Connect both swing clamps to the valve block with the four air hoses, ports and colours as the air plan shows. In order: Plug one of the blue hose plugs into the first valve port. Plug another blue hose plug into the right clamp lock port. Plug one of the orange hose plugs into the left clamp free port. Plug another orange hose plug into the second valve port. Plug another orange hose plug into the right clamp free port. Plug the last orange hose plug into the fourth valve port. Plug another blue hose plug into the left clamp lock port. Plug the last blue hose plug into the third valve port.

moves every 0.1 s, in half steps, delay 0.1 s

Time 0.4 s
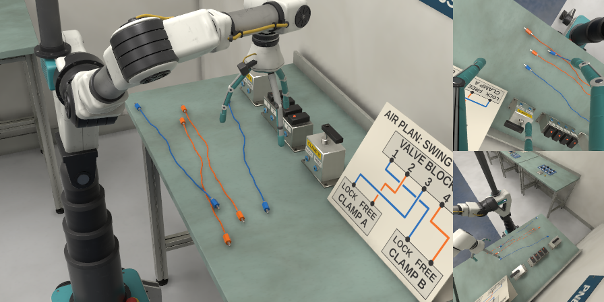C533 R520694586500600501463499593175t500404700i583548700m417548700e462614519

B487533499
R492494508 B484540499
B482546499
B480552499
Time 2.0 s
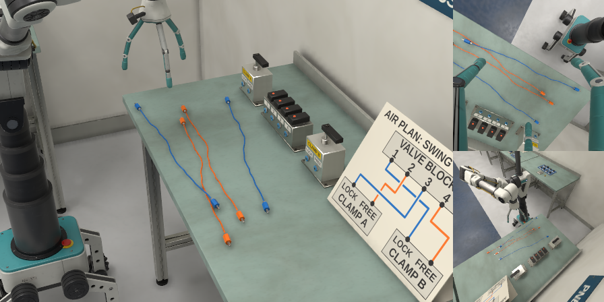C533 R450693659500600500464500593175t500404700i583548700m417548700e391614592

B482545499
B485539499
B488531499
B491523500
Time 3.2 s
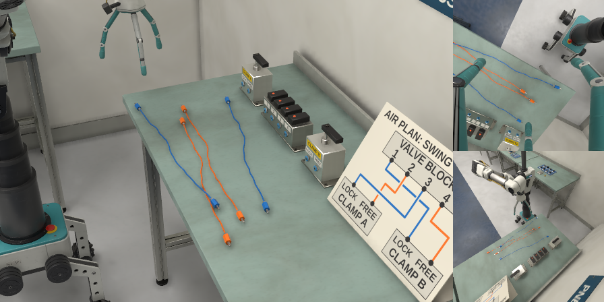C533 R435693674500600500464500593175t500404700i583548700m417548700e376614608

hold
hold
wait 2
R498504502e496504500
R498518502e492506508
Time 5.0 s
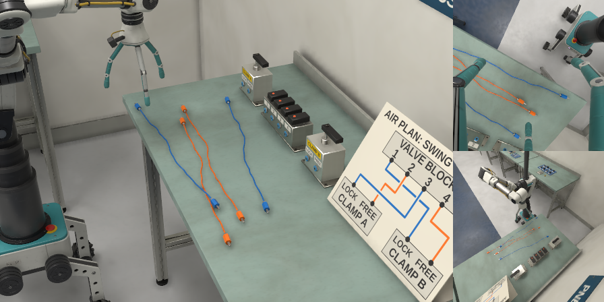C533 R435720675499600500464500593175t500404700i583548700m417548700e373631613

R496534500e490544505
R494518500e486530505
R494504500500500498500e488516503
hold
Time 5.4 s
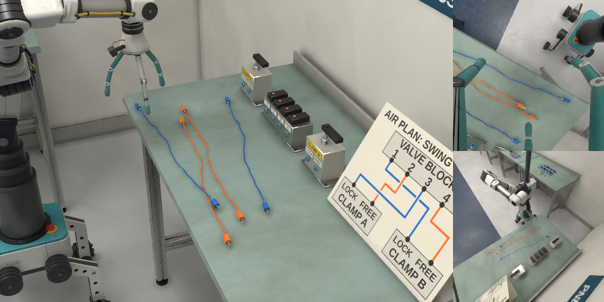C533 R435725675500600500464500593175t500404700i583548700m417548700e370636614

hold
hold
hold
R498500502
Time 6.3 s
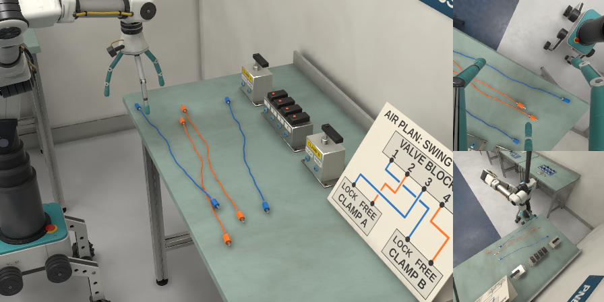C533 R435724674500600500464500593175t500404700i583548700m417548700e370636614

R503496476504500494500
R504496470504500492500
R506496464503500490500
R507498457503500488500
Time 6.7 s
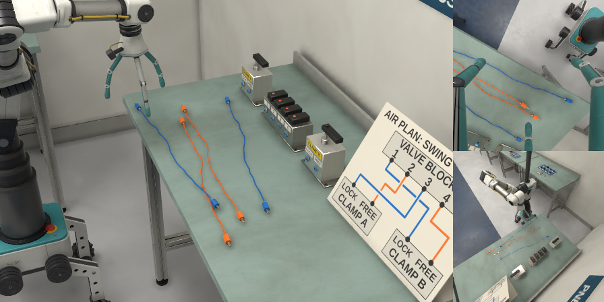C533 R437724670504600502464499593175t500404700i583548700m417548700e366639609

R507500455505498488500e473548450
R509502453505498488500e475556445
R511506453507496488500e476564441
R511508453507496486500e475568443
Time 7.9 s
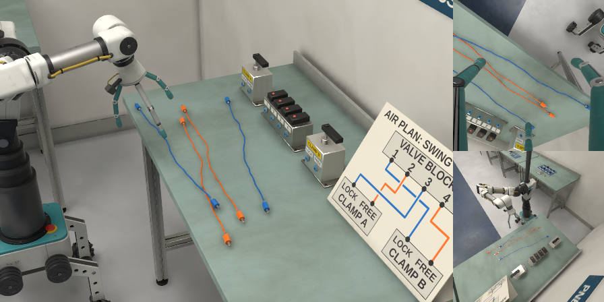C533 R447732651528594517453499588175t500404700i583548700m417548700e358676584

R542524524501478478500e539596480
R546520533499476476500e547594487
R549514543497474476500e556586495
R547508553493472476500e562572502
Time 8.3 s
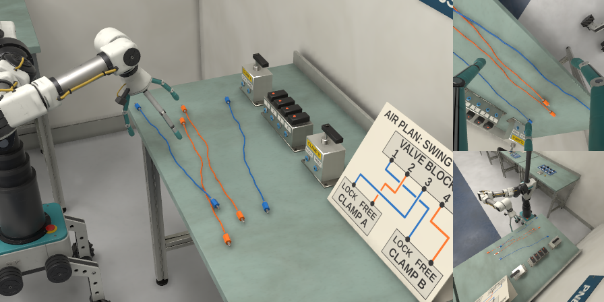C533 R455736655538590522442505581175t500404700i583548700m417548700e366692581

R544506561491470477500e567562510
R538504566487470479500e571550516
R532502570483470479500e573540520
R528498572479470479500e576528525
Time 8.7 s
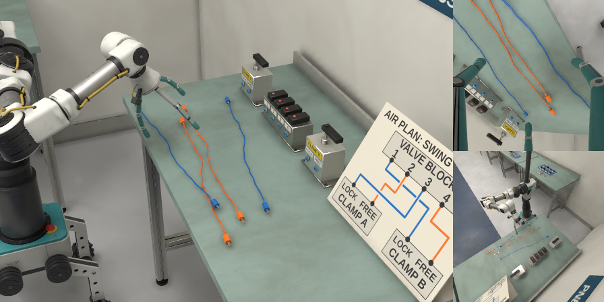C533 R463737665545586524430517570175t500404700i583548700m417548700e378702584

R526492573477470479500e576520529
R524482571475470477500e574510532
R524474569473472478500
R522468565472474476500e568492536
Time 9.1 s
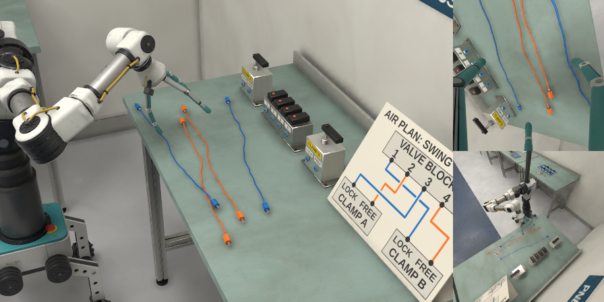C533 R469736677551583521423534553175t500404700i583548700m417548700e392704590

R522464563470476476500
R519458557470478474500e552464533
R517454551470480474500
R517452545470482474500
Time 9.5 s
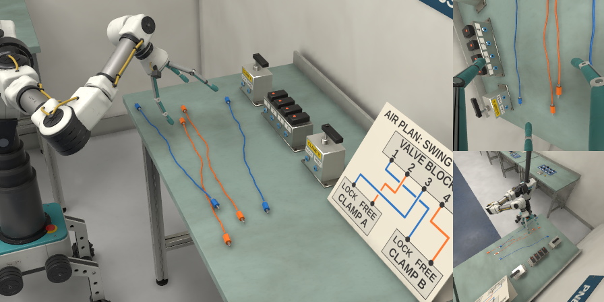C533 R473730687560578516422552535175t500404700i583548700m417548700e403700597

R514450539470484474500
R514450535472486476500
R512448531474488476500
R510450525477490477500
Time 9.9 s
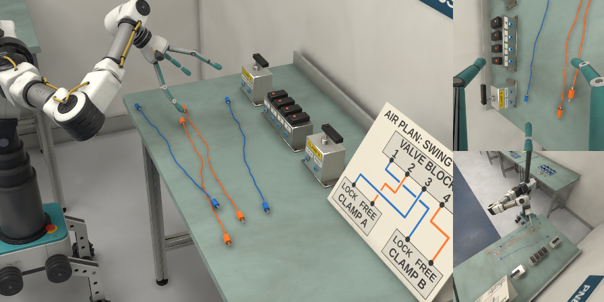C533 R477721693570571509429568518175t500404700i583548700m417548700e410696604

R507454522479492479500
R507458518481494481500
R503462514483496483500
R503466512485498487500
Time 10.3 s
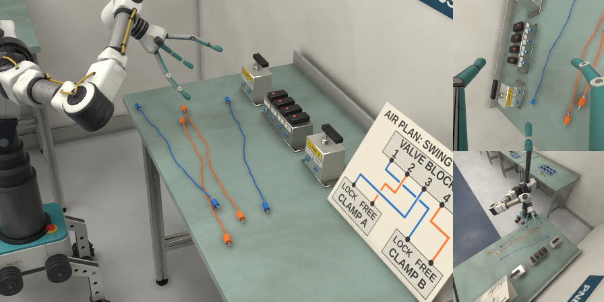C533 R479714696578563505437577506175t500404700i583548700m417548700e414693609

R500472508487498489500
R500478506492498492500
R498486504494498494500
hold
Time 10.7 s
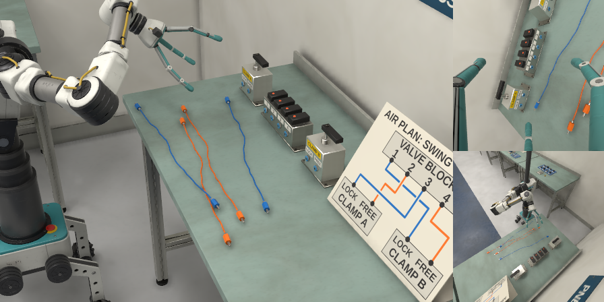C533 R480709697581558502442581500175t500404700i583548700m417548700e416691611

hold
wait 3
R496496502
R494494504
hold
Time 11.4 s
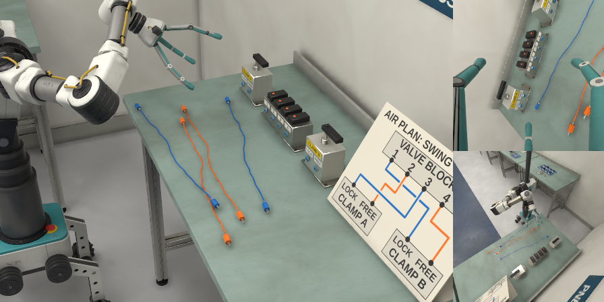C533 R480709697582558501442582499175t500404700i583548700m417548700e416691611

hold
hold
hold
R500498502501498510500t500504500i497498500m503498500
R504500504499494518500t500509500i492495500m508495500
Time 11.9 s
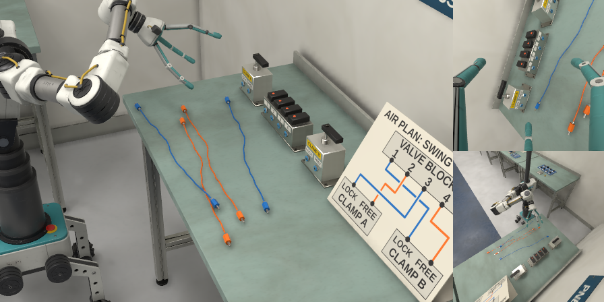C533 R480708697581558502442581499175t500405700i583548700m417548700e416691611

R510508505500482528500t500512500i490494500m510494500
R518516507498468530500t500511500i490495500m510495500
R522524507498456526500t500511500i490495500m510495500
R526530506497448520500t500511500i490495500m510495500
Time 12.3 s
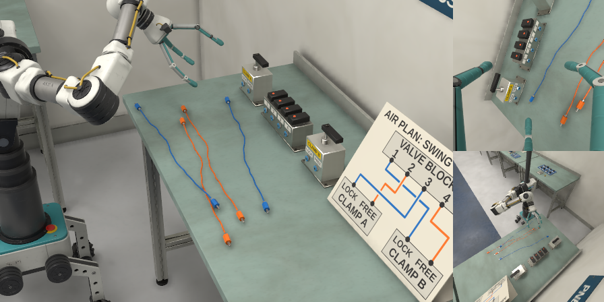C533 R482712699570571512430571488148t500420700i569540700m431540700e415693610

R527534508497444514500t500511500i491494500m509494500
R529536508496442508500t500511500i491494500m509494500
R529538510498442504500t500511500i491494500m510494500
R529538510500442500500t500511500i490495500m510495500
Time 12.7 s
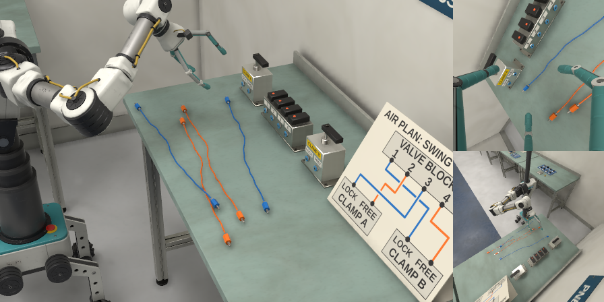C533 R486719701557576531433565464119t500434700i558533700m443533700e411698605

R529540512504442498500t500511500i490495500m510495500
R529540512506442496500t500511500i490494500m510494500
R529540512508442494500t500511500i490494500m510494500
R531540512508442492500t500512500i490494500m510494500
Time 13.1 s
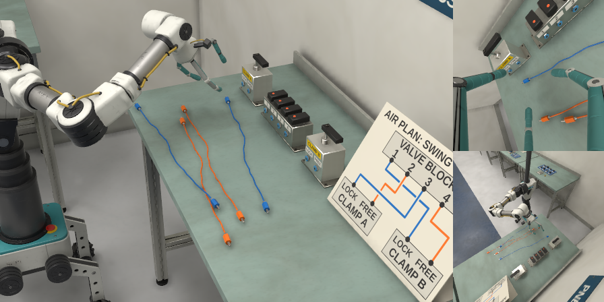C533 R490726704545575550449567445091t500449700i545526700m455526700e409703602

R531542512509442491500t500512500i490494500m510494500
R531542512511444491500t500512500i490494500m510494500e508528508
R531544512515444491500t500512500i489494500m510494500
R531544514517444491500t500512500i489494500m511494500
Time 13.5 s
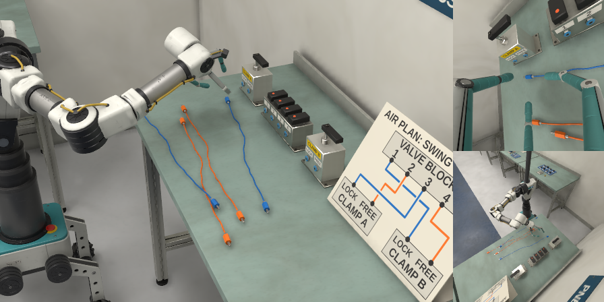C533 R495733707528570566472572436061t500464700i533519700m467519700e410708603

R531546514520446493500t500513500i489494500m511494500
R533546516522446495500t500511500i489494500m511494500
R531546516524448495500t500506500i495497500m505497500
R529548518524448497500t500503500i495497500m505497500
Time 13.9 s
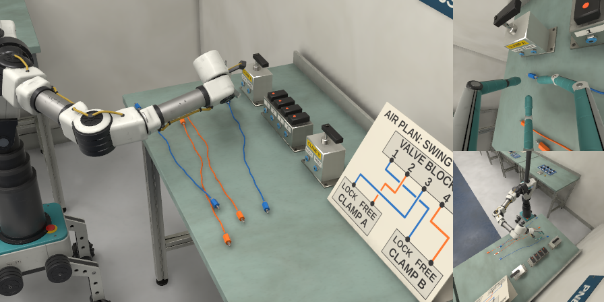C533 R499740711507560579494580440033t500478700i520512700m480512700e417716611

R525550521524454497500t500507498i492495498m508495498
R521548521524462499500t500501500i498499500m502499500
R513546521520474501500
R507538518516486501500
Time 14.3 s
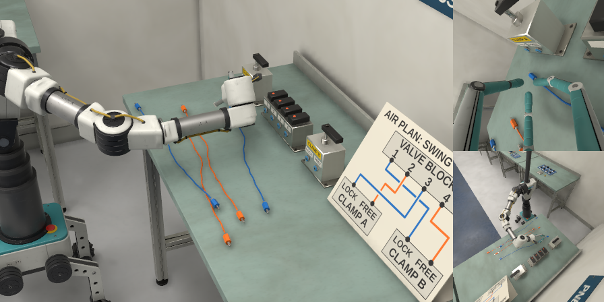C533 R502748714487549586507587452026t500481699i517510699m483510699e426724624

R501526514
hold
hold
hold
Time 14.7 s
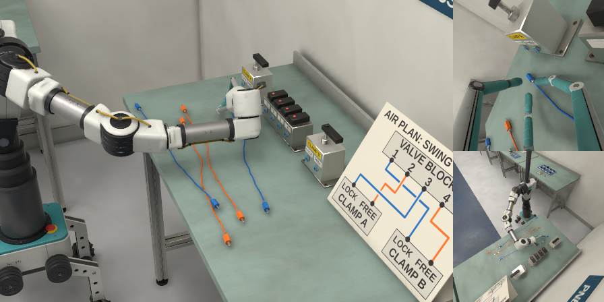C533 R503752716485545588508589456028t500480700i518510700m482510700e427726627

hold
hold
R493502516
R490510535
R489526551
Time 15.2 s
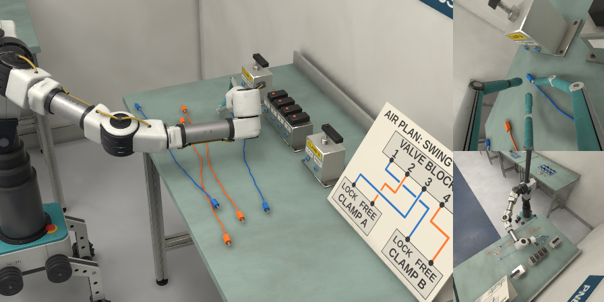C533 R502752718485545588508589455028t500480700i518510700m482510700e427727627

R489538555
R491542545
R490536533
R493522518
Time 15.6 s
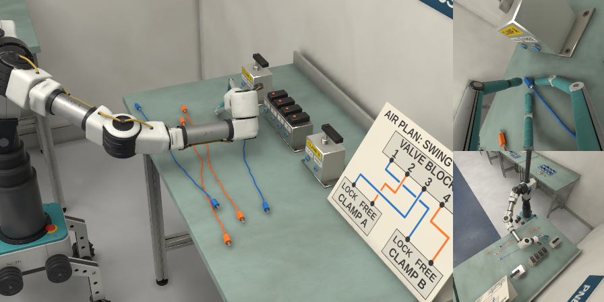C533 R501758725485545588508589456027t500480700i517509699m482509699e427730630

hold
R496510504
Rt500503500i497503501m502503501
Rt500506500i495502501m504502501
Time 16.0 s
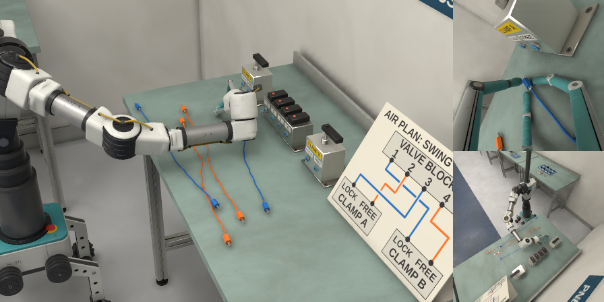C533 R501759726485545588508589456024t500480700i517505699m483505699e427731630

Ri495502501m505502501
Rt500506500i495501501m505502501
Rt500506500i495501501m505502501
Rt500506499i498503500m501504500
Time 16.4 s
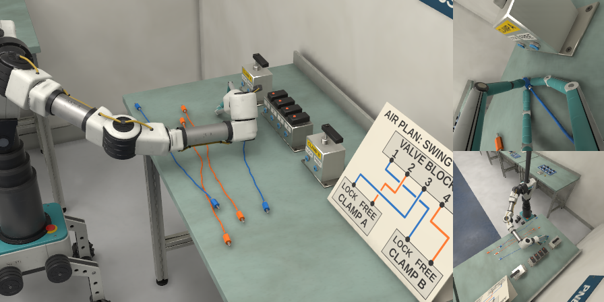C533 R501760726485545588508589456012t500488700i512503700m488503699e427731630

Rt500506500m501504500
Rt500503499i493500498m506501499
Rt500506498i488497497m512497497
Rt500506497
Rt500507497i490497497
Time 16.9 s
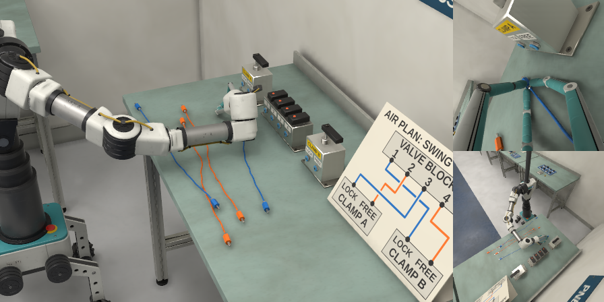C533 R501760726485545588508589456005t500490700i508502699m492502698e427731630

R496494502t500508497i491498497
R496488502
R496474502
R498462500
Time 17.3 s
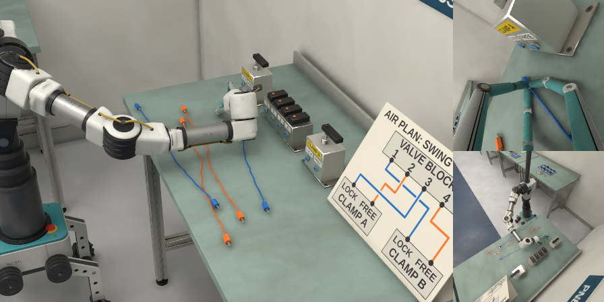C533 R501759727485545588508589455004t500493698i508503699m491503699e427731630

R498448500e508474502
R496446500
R496456500
hold
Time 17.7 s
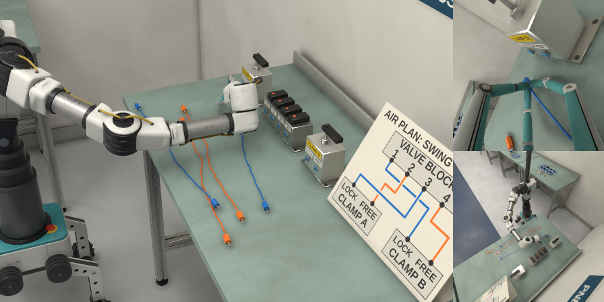C533 R501751726485545588508589455002t500496697i508503699m491503699e428726629

hold
hold
hold
hold
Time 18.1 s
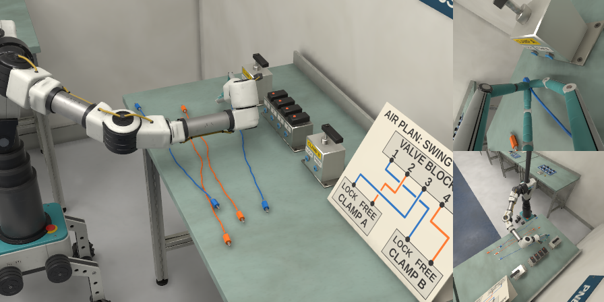C533 R501750726485545588508589455002t500496697i508503699m491503699e428726629

R496484498486504499500
R494472492474512498500
R493458476462530496500
R490460461460550498500
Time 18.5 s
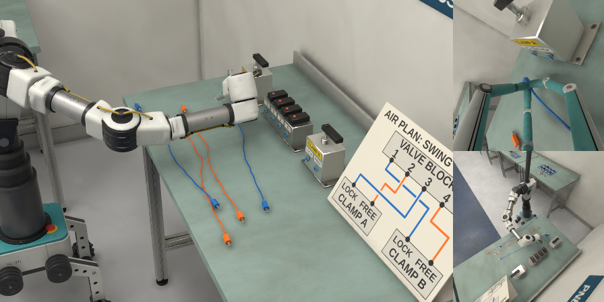C533 R501748725491555583505583445002t500496697i508503699m491503699e427721626

R490468442468570500500
R490478434480580501500
R490486430494584500500
R490492430504586498500
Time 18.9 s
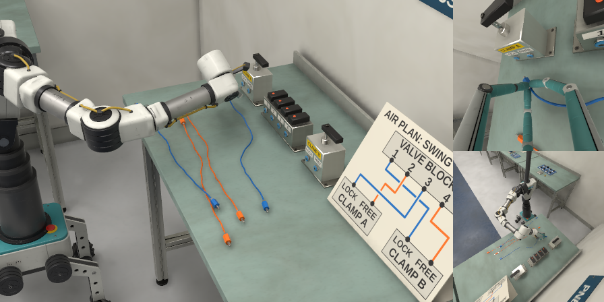C533 R502745714524567570479574436002t500496697i508503699m491503699e415712609

R492500432514586493500
R494504436517584489500
R499512444519576483500
R503516452519570479500
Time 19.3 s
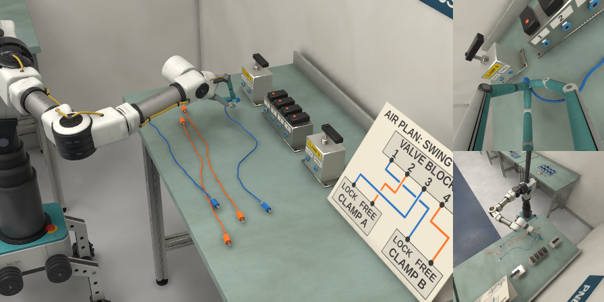C533 R504745701558559555457580459002t500496697i508503699m491503699e401709596

R514522459519564475500
R524528466518558473500
R537526480514544473500
R546524493511528477500
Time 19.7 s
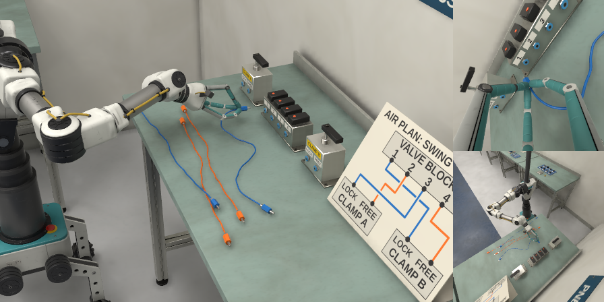C533 R509749694582544537460590482002t500496697i508503699m491503699e399709594

R540516502507514484500
R526510502
hold
hold
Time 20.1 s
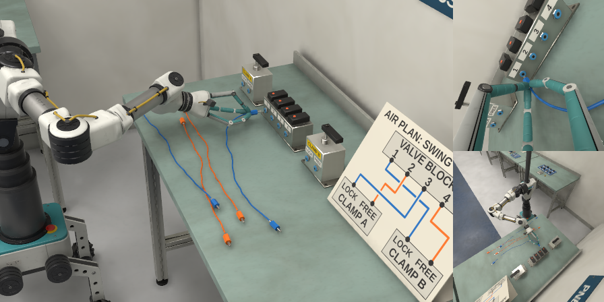C533 R515751694587537534465593487002t500496697i508503699m491503699e402712596

R496496502498502500500
hold
hold
hold
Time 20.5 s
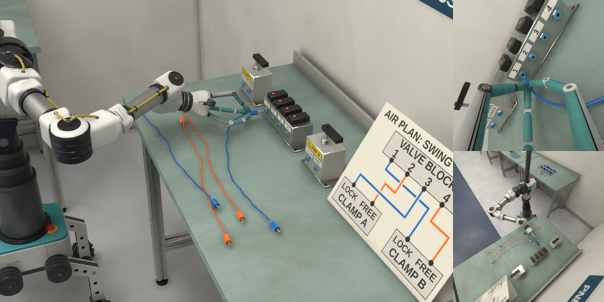C533 R515751694587537533465593487002t500496697i508503699m491503699e402712597

R502498502502498498500
R508498504
R512498505502498496500
R514496507
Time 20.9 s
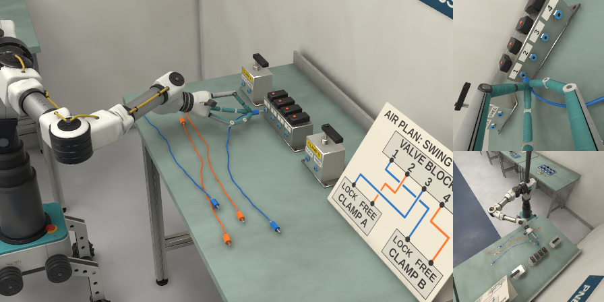C533 R517751694587536534466593487002t500496697i508503699m491503699e402712597

R514496507
R514496505e513494509
R514496507e513496509
R517492509
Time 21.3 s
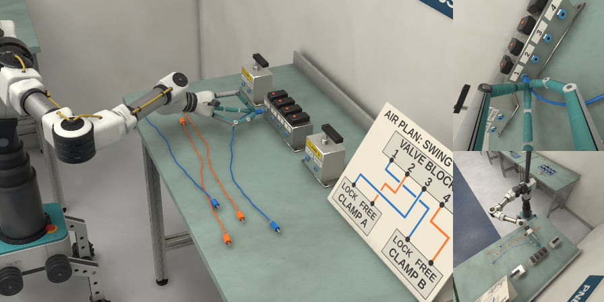C533 R519751695587536534467593487002t500496697i508503699m491503699e404712598

R521492511
R521494511
R523492511
R525492511
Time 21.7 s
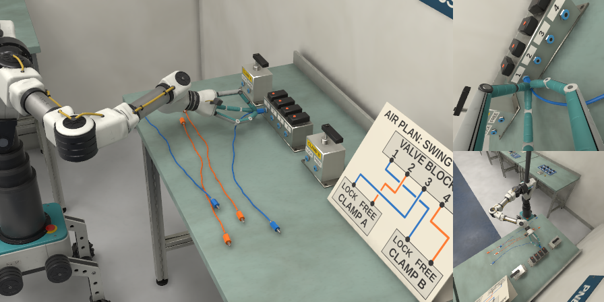C533 R520750695587536534466593487002t500498697i508505698m491505699e406712599

R527494510
R527494510
hold
hold
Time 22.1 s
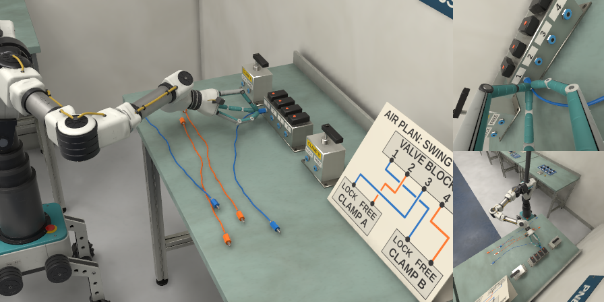C533 R522750696587537534466593487003t500499696i508507698m491507698e407712600

R510496505
R500498502
R494500500
R492500500
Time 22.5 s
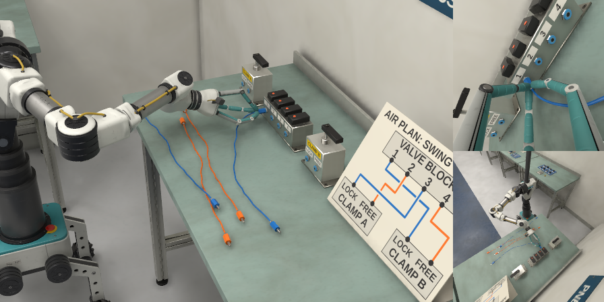C533 R522751696587536534466593487002t500498697i508505699m491505699e406712600

R492500500t500496501i495497498m505497498
Rt500490502i502502500m498502500
R494496500500500500500t500486502i507505500m494505500
Rt500487502i508506501m493506501
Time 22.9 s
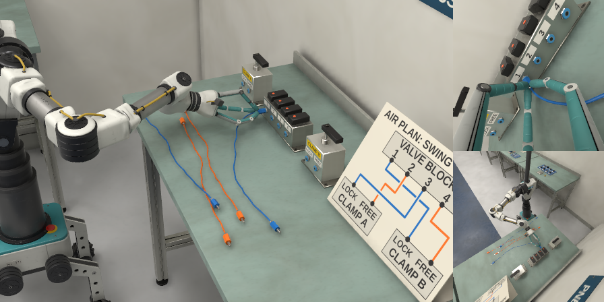C533 R521751696587536534467593487011t500488699i511506699m489505699e405712599

R496496500t500494501m494504501
hold
Ri500501500m499500500
Ri499500500
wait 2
